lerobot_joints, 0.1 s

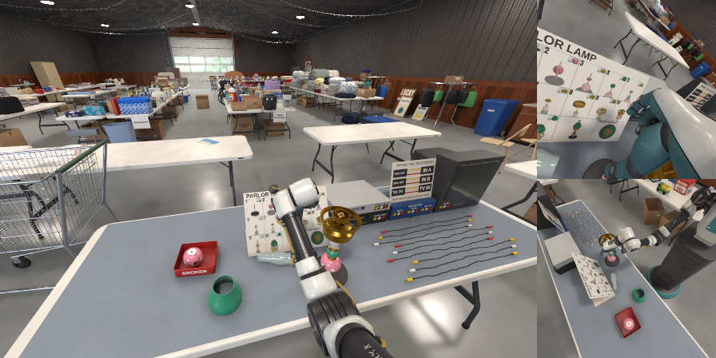R joints 41 14 81 -16 -82 33, 614 -416 1043, 13 -11 -98, 73 -66 17, 54, tips 15 -1 125, 15 93 126, 6 43 74, -10 40 66, -22 39 60. Torso joints 399. Base. Camera 82 -40 1530, 81 -35 -47, -40 -92 0
{"j1.pos": 40.6, "j2.pos": 13.8, "j3.pos": 80.6, "j4.pos": -15.5, "j5.pos": -81.9, "j6.pos": 33.4, "grip.pos": 56, "thumb_x.pos": 15.2, "thumb_y.pos": -0.6, "thumb_z.pos": 124.7, "index_x.pos": 15.4, "index_y.pos": 93.5, "index_z.pos": 125.7, "middle_x.pos": 6.0, "middle_y.pos": 43.3, "middle_z.pos": 74.2, "ring_x.pos": -9.7, "ring_y.pos": 40.4, "ring_z.pos": 65.8, "little_x.pos": -21.6, "little_y.pos": 39.3, "little_z.pos": 59.7, "t1.pos": 399.4, "forward.pos": 0.0, "left.pos": 0.0, "turn_left.pos": 0.0}

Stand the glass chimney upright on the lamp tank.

{"j1.pos": 36.1, "j2.pos": 9.3, "j3.pos": 77.5, "j4.pos": -22.0, "j5.pos": -73.9, "j6.pos": 30.5, "grip.pos": 56, "thumb_x.pos": 15.2, "thumb_y.pos": -1.0, "thumb_z.pos": 124.6, "index_x.pos": 15.3, "index_y.pos": 93.9, "index_z.pos": 125.7, "middle_x.pos": 6.0, "middle_y.pos": 43.3, "middle_z.pos": 74.3, "ring_x.pos": -9.7, "ring_y.pos": 40.4, "ring_z.pos": 65.7, "little_x.pos": -21.2, "little_y.pos": 39.4, "little_z.pos": 59.2, "t1.pos": 399.4, "forward.pos": 0.0, "left.pos": 0.0, "turn_left.pos": 0.0}
